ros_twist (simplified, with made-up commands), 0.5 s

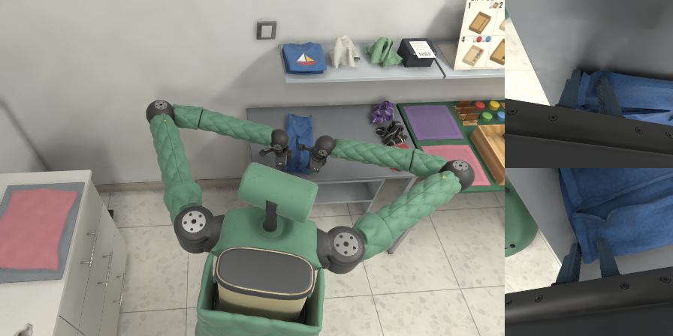R 596 -150 746, 10 20 -97, 99 1 10, 25. L 597 -38 746, 9 -21 -97, 100 0 9, 25. Base. Camera -488 7 2120, 61 6 -79, 14 -99 3

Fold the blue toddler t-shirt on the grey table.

right_twist: {linear: {x: 0.013, y: 0.000, z: 0.000}, angular: {x: 0.01, y: 0.01, z: 0.00}}
right_gripper: {position: 0.012}
left_twist: {linear: {x: 0.013, y: 0.001, z: 0.000}, angular: {x: 0.00, y: 0.00, z: 0.00}}
left_gripper: {position: 0.012}
cmd_vel: {linear: {x: 0.000, y: 0.000}, angular: {z: 0.000}}
